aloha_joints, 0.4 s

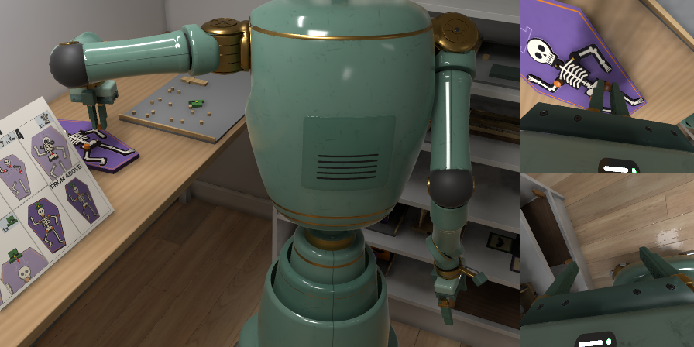R joints -41 -6 14 83 152 33 118, -29 -339 468, 0 -29 -96, -84 52 -16, 110. L joints 98 110 -104 106 112 -88 14, 282 588 847, 0 0 -100, -16 -99 0, 13. Torso joints 262. Base. Camera -1148 197 1648, 83 -2 -56, -3 -100 0
[1.703, 1.916, -1.808, 1.859, 1.953, -1.529, 0.239, 0.12, -0.720, -0.105, 0.249, 1.447, 2.658, 0.574, 2.061, 1.00, 0.262, 0.000, 0.000, 0.000]

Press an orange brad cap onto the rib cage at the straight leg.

[1.687, 1.953, -1.841, 1.854, 1.925, -1.474, 0.180, 0.00, -0.720, -0.105, 0.248, 1.449, 2.658, 0.575, 2.060, 1.00, 0.262, 0.000, 0.000, 0.000]
